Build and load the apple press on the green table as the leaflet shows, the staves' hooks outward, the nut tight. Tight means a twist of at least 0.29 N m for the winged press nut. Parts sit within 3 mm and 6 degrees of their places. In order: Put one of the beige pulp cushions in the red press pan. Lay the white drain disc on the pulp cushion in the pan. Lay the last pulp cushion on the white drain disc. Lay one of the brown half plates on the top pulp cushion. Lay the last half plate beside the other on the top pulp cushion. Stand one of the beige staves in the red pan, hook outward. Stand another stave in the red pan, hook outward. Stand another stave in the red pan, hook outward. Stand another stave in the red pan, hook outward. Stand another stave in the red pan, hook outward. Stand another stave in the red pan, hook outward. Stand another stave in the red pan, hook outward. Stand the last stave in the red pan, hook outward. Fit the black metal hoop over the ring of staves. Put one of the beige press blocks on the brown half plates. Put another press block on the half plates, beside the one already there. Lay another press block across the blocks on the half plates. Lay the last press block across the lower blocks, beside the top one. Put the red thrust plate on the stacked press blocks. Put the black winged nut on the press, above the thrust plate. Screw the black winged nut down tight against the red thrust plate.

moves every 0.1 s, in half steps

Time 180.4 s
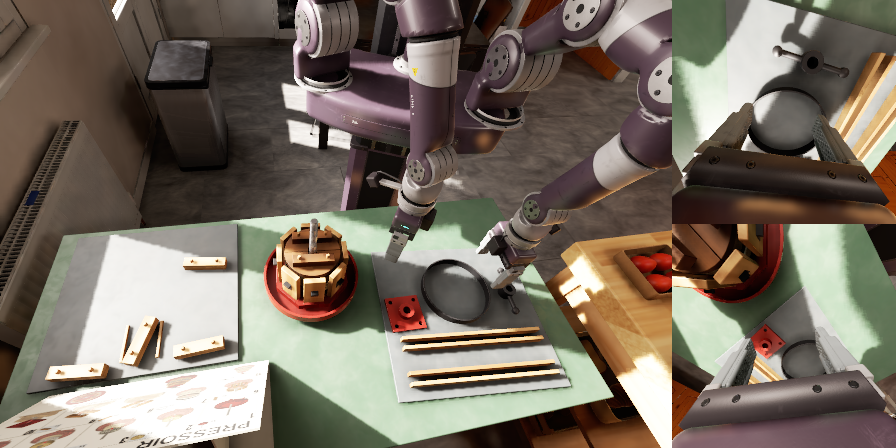C553 R548649350499600501535499594084e528532381 L610669349499600500516500401084e612542342

R567534466499442498500 L541532511499474496500
R568544464498444497500 L519526505499486496500
R569556462499444496500 L506520501
R559568465499450498500 L499510498
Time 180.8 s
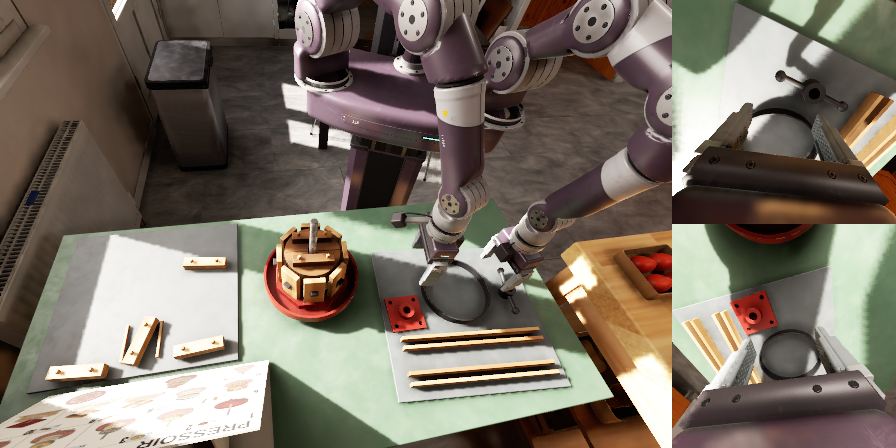C553 R563659342499600501492499600084e538546375 L616675350501600500528500404084e618549342

R544572469499460498500e541574464 Le497504500
R525566481498476497500
R510554493498488497500
R502538499
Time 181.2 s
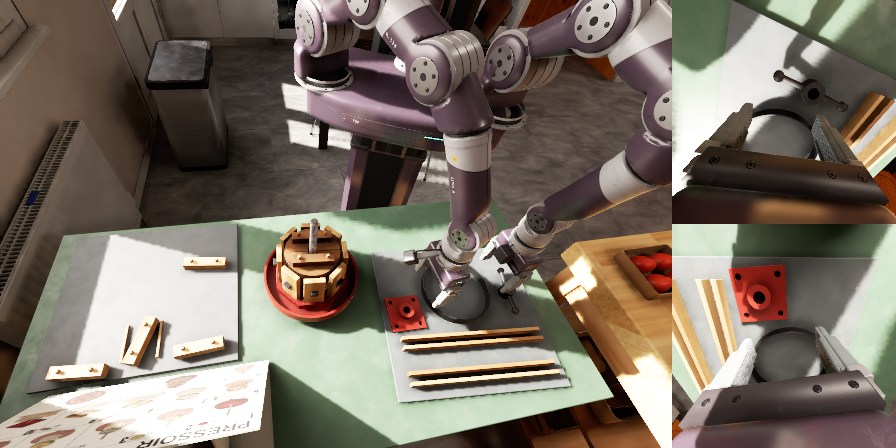C553 R570673337499600502472498596084e544560370 L616676350501600500528500404084e618549342

R500522500 L498498504
R498510501
hold
hold
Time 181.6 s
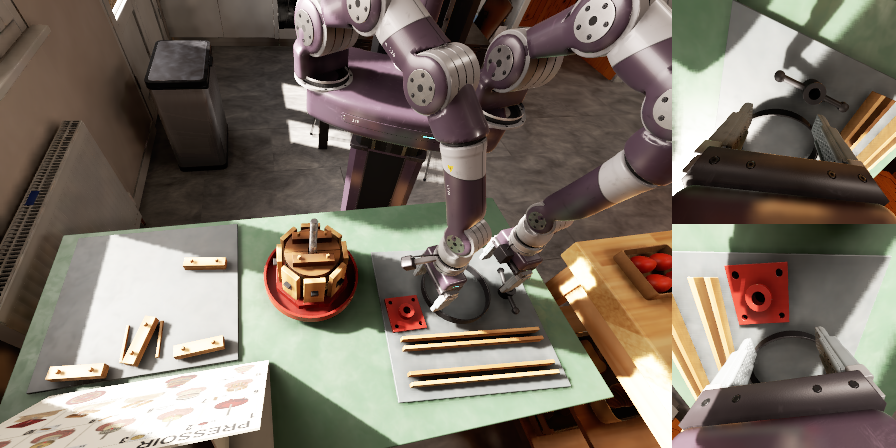C553 R570676337500600501471499596084e544563369 L616676350501600500528500404084e618549342

R500498503
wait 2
L497498502
hold
L497498502
